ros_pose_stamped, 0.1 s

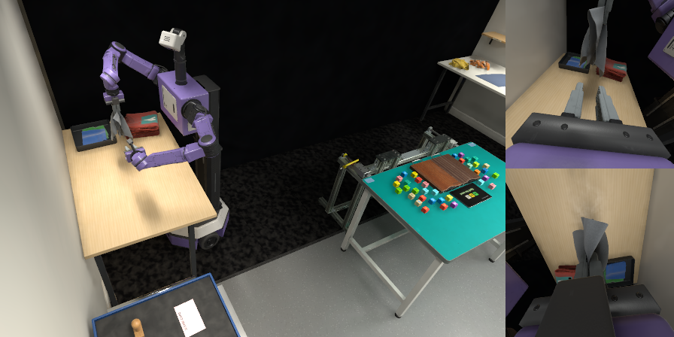R 418 -40 1184, 0 0 -100, 100 -9 0, 7. L 432 174 1092, -3 -96 -27, -100 3 0, 26. Base. Camera 761 1651 2219, -47 -60 -65, -83 56 8
right_pose: {position: {x: 0.4176, y: -0.0396, z: 1.1842}, orientation: {x: 0.738, y: 0.675, z: 0.002, w: 0.001}}
right_gripper: {position: 0.0065}
left_pose: {position: {x: 0.4323, y: 0.1741, z: 1.0924}, orientation: {x: 0.557, y: -0.572, z: 0.419, w: 0.433}}
left_gripper: {position: 0.0261}
base: {forward: 0.0000, left: 0.0000, turn_left: 0.000}

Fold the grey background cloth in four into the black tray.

right_gripper: {position: 0.0051}
